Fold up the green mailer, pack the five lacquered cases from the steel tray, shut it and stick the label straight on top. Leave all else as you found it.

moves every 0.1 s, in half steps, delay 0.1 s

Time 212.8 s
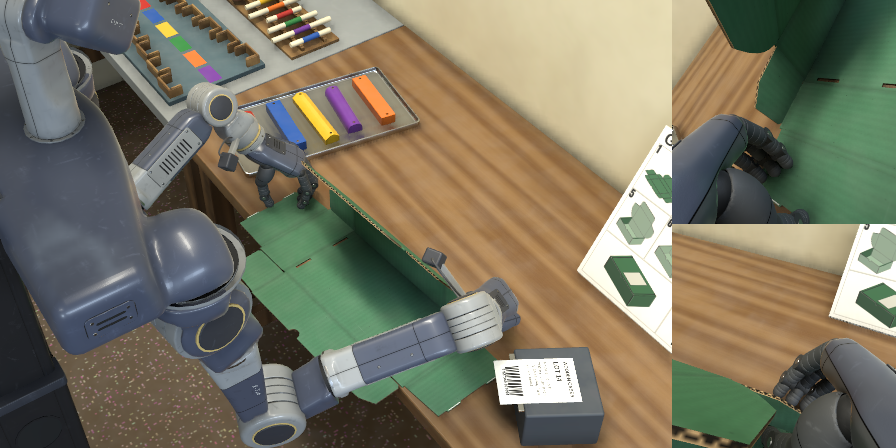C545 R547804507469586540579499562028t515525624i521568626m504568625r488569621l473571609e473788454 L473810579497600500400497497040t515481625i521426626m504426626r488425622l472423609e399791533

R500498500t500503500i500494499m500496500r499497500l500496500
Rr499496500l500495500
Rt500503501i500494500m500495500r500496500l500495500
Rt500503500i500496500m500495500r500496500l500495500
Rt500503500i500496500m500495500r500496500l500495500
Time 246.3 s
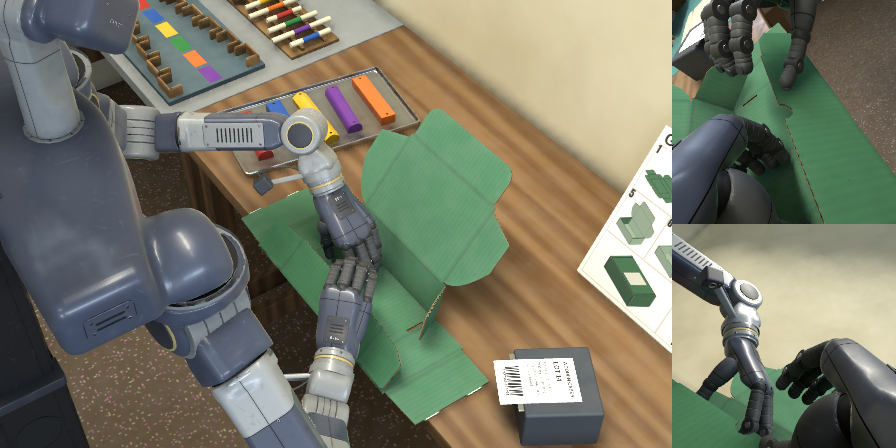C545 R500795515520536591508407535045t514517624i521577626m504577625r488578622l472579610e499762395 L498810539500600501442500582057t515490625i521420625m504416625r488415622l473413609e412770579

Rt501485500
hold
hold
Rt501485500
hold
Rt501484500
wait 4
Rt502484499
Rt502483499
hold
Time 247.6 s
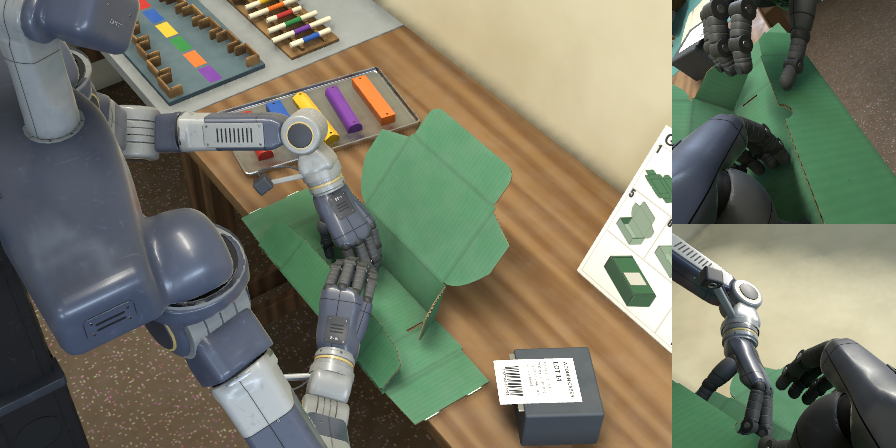C545 R500795515520536591508407535046t515516624i521577626m504577625r488578622l472579610e499762395 L498810539500600501442500582057t515490625i521420625m504416625r488415622l473413609e412770579

hold
Rt498489500
Rt497490500
Rt496491500
Rt495491500
Rt495492500
Rt494493500
Rt494494500
Rt494494500
Rt494495500
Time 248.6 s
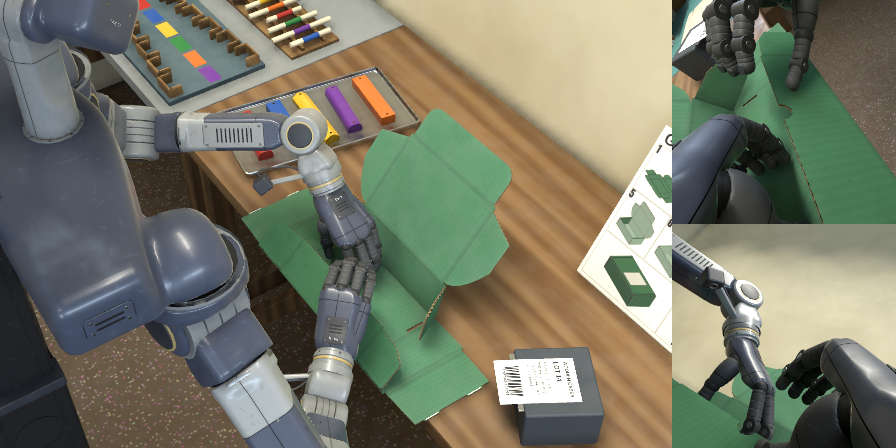C545 R499795515519537591508407536049t517514625i521577626m504577625r488578622l472579610e499762395 L498810539500600501442500582057t515490625i520420625m504416625r488415622l473413609e412770579

Rt493496500
hold
Rt493496500
Rt493497500
hold
Rt492497499
Rt492498499
hold
hold
Rt492498500
hold
Rt492499500
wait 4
Rt494497499
hold
hold
hold
Rt495497500
hold
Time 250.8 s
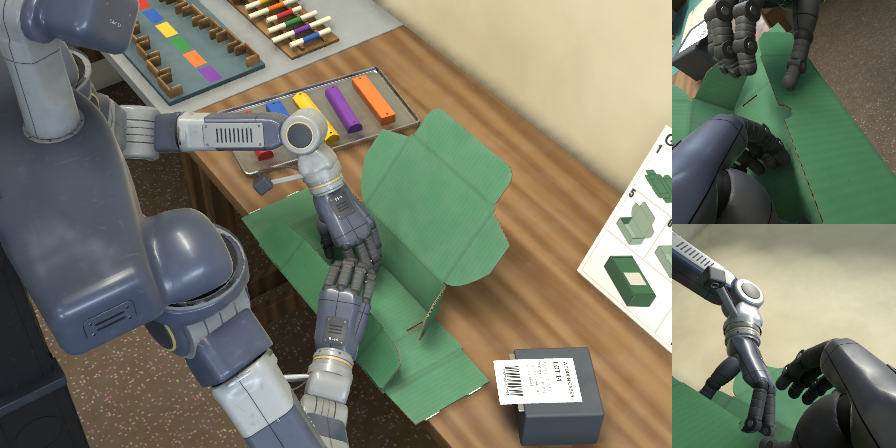C545 R499796515519537591508407536046t515517624i521577626m504577625r488578622l472579610e499762395 L498810539500600501442500582057t515490625i520419625m504416625r488415622l473413609e412770579

hold
hold
hold
hold
Rt496497500
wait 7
Rt496497501
hold
hold
hold
hold
Rt497497500
hold
hold
Rt497496499
hold
hold
hold
Rt496496500
hold
hold
hold
hold
hold
Rt496496501
hold
hold
hold
Rt496496500
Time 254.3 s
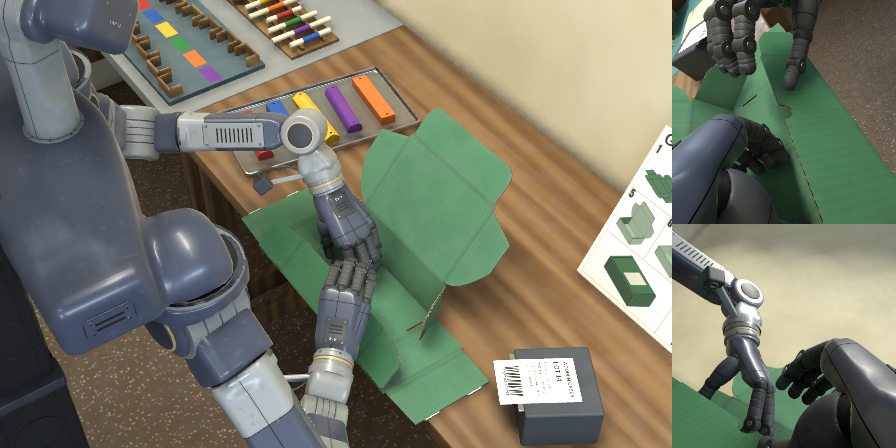C545 R499796515519537591508407536046t515517625i521577626m504577625r488578622l472579610e499762395 L498810539500600501442500582057t515490625i520419625m504416625r488415622l473413609e412770579

hold
hold
hold
hold
hold
hold
hold
Rt496495499
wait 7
Rt496496501
hold
hold
hold
R501504498501502498500e489506495
R495496495501506498500
R487492488500510500500
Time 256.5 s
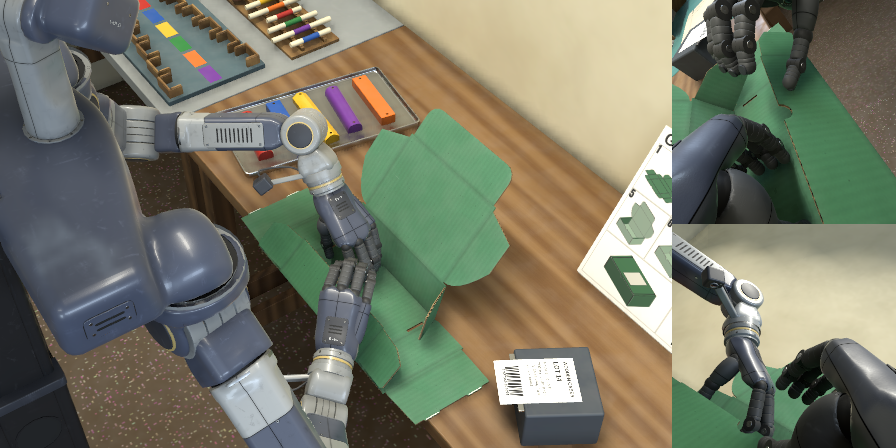C545 R499795515520536591508407535046t515516625i521577626m504577625r488578622l472579610e498762394 L498810539500600501442500582057t515490625i520419625m504416625r488415622l473413609e412770579

R480490482498512499500
R474492474496518501500
R471496469493522502500t499498500
R476502466493522502500t500499500
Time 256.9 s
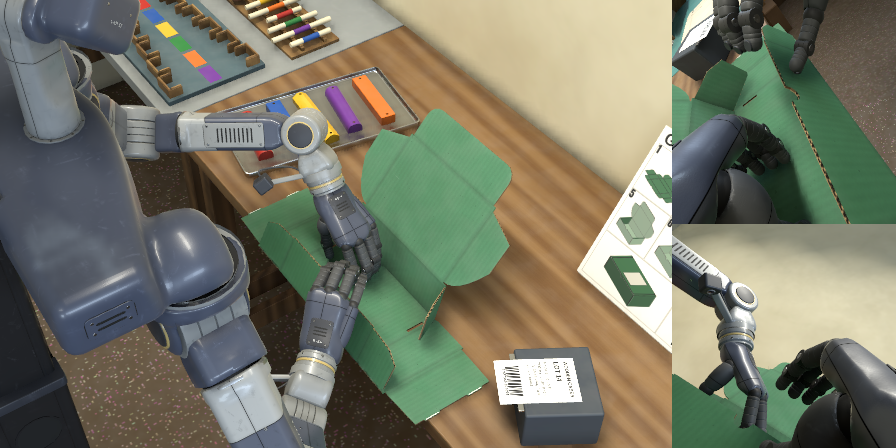C545 R495793511529538588512407536048t512514625i521577626m504577625r488578622l472579610e490763389 L498810539500600501442500582057t515490625i521420625m504416625r488415622l473413609e412770579

R485506465493520502500t501498500i500503500m500503500r500503500l500503500
R498506464493518502500t502500500
R509504467495514503500t503498500i500505500m500505500r500505500l500505500
R517504468498512501500t502498500i500504500m500504500r500504500l500504500
